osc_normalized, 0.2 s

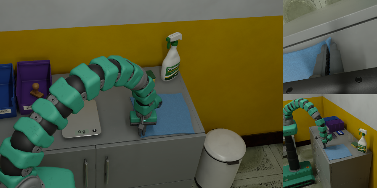R 384 -508 16, 1 -1 -100, 10 99 -1, 4. Camera -770 -154 1394, 70 -20 -69, -21 -98 8

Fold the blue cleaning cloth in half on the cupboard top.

[-0.009, -0.045, 0.089, -0.073, -0.007, 0.008, 1.00]
